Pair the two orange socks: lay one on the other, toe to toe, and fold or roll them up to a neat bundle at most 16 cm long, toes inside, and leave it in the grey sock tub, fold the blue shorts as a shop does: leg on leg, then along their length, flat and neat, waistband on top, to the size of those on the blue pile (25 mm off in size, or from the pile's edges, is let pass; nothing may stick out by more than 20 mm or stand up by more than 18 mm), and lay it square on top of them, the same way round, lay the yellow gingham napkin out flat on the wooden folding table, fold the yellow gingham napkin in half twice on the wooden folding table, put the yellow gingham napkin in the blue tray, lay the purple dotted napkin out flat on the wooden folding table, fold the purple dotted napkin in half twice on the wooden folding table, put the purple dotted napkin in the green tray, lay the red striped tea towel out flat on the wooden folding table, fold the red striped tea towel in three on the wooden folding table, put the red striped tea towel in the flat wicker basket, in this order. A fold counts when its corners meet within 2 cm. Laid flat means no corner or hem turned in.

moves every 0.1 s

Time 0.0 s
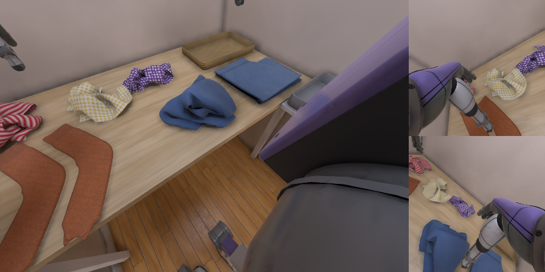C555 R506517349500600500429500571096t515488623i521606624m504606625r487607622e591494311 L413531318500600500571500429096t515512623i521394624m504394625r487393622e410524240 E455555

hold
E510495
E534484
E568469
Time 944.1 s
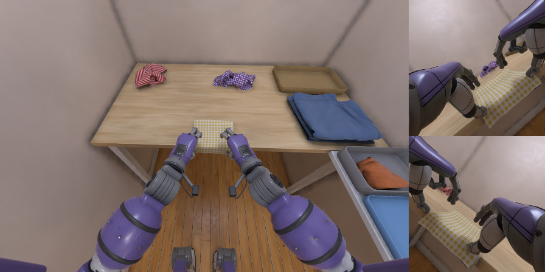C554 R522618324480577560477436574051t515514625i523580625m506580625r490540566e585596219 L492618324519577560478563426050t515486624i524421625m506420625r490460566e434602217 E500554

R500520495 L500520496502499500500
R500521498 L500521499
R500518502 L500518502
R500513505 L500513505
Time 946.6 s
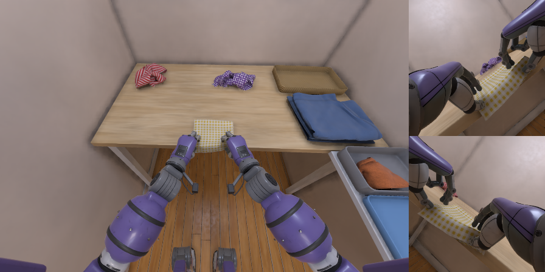C554 R522624328481576561477436573022t515528624i523564625m506565625r490541566e579598219 L491624328518577561478564427019t516470624i523436625m506436625r490460565e438603217 E500554

Rt500502500i500499500m500499500r500499500 Lt499500500i500499500m500499500r500500501
Rt499498501i500502501m500501501 Li500498501r500500501
Ri500504501r500500501 Lm500497501
Rt499497500 Lt500502501
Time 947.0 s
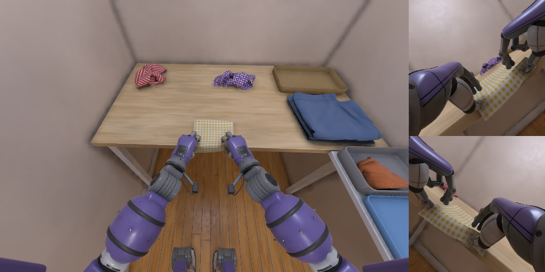C554 R522624328481576561477436573022t515528625i523565626m506565625r490540566e579598219 L491624328518577561478564427021t515471624i523435626m506435625r490460566e438603217 E500554

hold
R499500501
Rt500501500
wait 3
R500499497 L500498497
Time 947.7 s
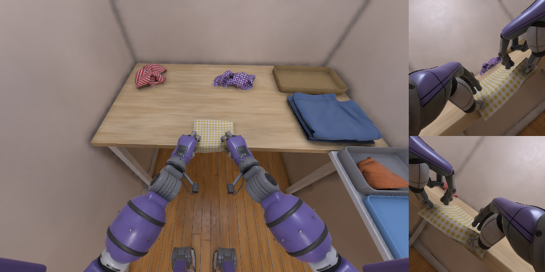C554 R522624328481576561477436573023t515528624i523566626m506565626r490540566e579599219 L491624328518577561478564427022t515471625i523435626m506435625r490460566e438603217 E500554

R500497494 L500497493
R501497492 L500497492e495498494
R501497492 L500497492
R500496492 L500496493
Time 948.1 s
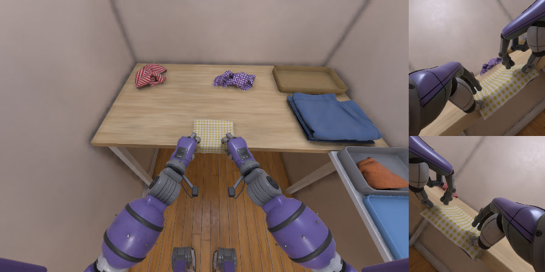C554 R522623325481576561477436573022t515528624i523566626m506565626r490540566e580598216 L491623325518577561478564427022t515471625i523435626m506435625r490460566e436602215 E500554

R500497492 L500497493
R500498495 L500498495
hold
hold
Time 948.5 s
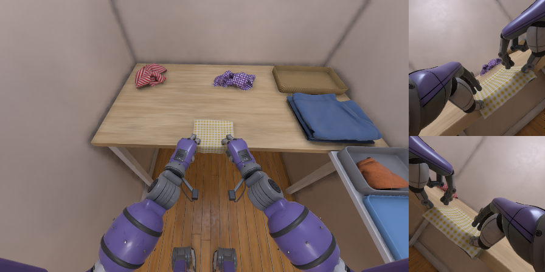C554 R522622323481576562477436573022t515528624i523566626m506565626r490540566e580597214 L491622323518577561478564427022t515471625i523435626m506435625r490460566e436602213 E500554

hold
R501501499t500495500i500505500m500506500 L499502499t500505500i500495500m500495500
R501503498t500489500i500510500m500511500 L499503498t500511500i500489500m500489500
R501504497t500485500i500515500m500515500 L499503498t500515500i500485500m500485500
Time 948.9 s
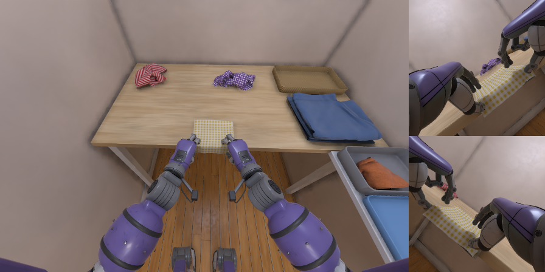C554 R523623323481576561477436573037t515521624i523573626m506573626r490540566e580597214 L491623323518577561478564427038t515479625i523427626m506427625r490460566e436602213 E500554

R501503497t500486500i500514500m500514500 L499503497t500514500i500486500m500486500
R501503497 L499503497
R501503498 L499503497
R501503498m500501500 L499503498m500499500
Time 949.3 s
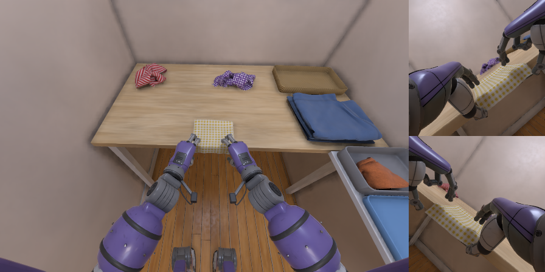C554 R523624322481576561477436573060t515510624i524584626m506585626r490540566e580597212 L491624322518577561478564427060t515490625i523416626m506416625r490460566e436602211 E500554

R502502498 L499503498
R501502498
hold
R500500500
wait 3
